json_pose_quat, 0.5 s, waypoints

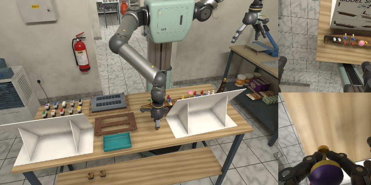R 582 -222 97, 0 0 -100, -98 20 0, 5, tips 0 -12 144, 23 79 145, 0 11 147, -23 78 145. L 418 343 496, 0 0 -100, 0 -100 0, 126, tips 0 76 145, 23 -102 129, 0 -74 147, -23 -102 129. Base. Camera 1271 -446 850, -80 15 -58, 20 98 -3
{"right": {"position": [0.582, -0.222, 0.097], "rotation": [0.003, 0.633, -0.774, -0.001], "gripper": 0.005, "thumb": [0.000, -0.012, 0.144], "index": [0.023, 0.079, 0.145], "middle": [0.000, 0.011, 0.147], "ring": [-0.023, 0.078, 0.145]}, "left": {"position": [0.418, 0.343, 0.496], "rotation": [0.001, 1.000, 0.000, -0.001], "gripper": 0.126, "thumb": [0.000, 0.076, 0.145], "index": [0.023, -0.102, 0.129], "middle": [0.000, -0.074, 0.147], "ring": [-0.023, -0.102, 0.129]}, "base": [0.000, 0.000, 0.000]}

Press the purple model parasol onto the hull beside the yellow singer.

{"right": {"position": [0.520, -0.201, 0.151], "rotation": [0.004, 0.639, -0.770, -0.006], "gripper": 0.000, "thumb": [0.000, 0.006, 0.135], "middle": [0.000, -0.018, 0.130]}, "left": {"index": [0.023, -0.103, 0.129], "ring": [-0.023, -0.103, 0.129]}}
